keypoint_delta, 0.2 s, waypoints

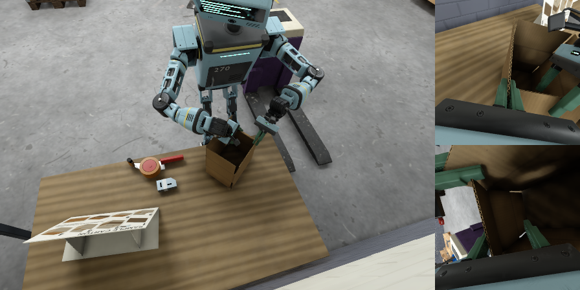R 152 906 631, 53 79 33, -47 59 -66, 66. L 239 871 571, -46 66 -60, -80 -1 60, 4. Base. Camera 1115, 5 84 53, 100 -5 0

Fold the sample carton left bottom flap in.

R496501500491523493471514469 L502504500505503498497502503 B500500500
